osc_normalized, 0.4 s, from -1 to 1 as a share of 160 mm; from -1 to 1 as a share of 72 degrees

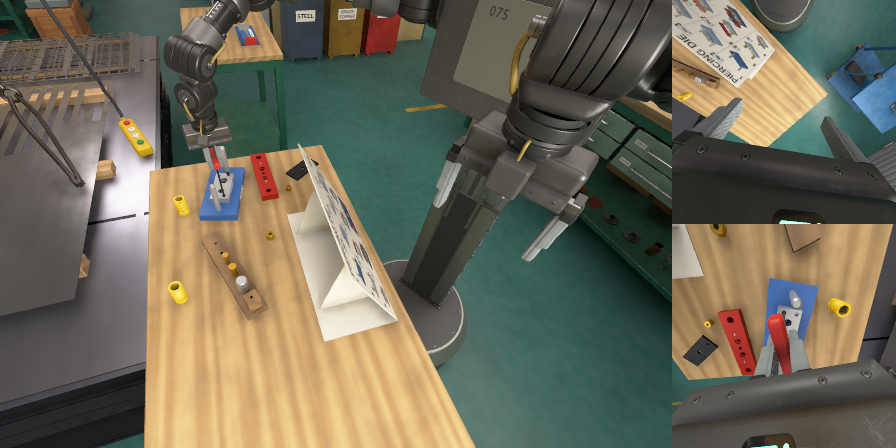R 495 -552 1022, 0 0 -100, 93 -38 0, 15. L 510 133 1340, 0 0 -100, 0 100 0, 110. Base. Camera 845 163 1635, -52 -40 -76, -67 74 6

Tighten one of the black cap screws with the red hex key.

[0.001, 0.003, 0.000, -0.003, 0.003, -0.279, 1.00, 0.000, 0.000, 0.000, 0.000, 0.000, 0.000, -1.00, 0.000, 0.000, 0.000]
